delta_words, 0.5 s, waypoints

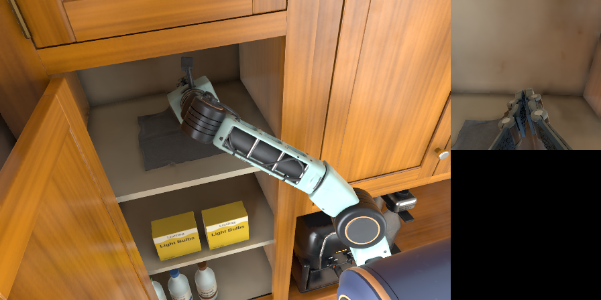R -132 399 756, -25 23 94, 91 -27 30, 2. Camera 2070, -5 64 77, 100 7 0

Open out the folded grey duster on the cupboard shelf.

R left 108 down 52 away 3 tipaway 3 ccw 16 tipright 10 close 2
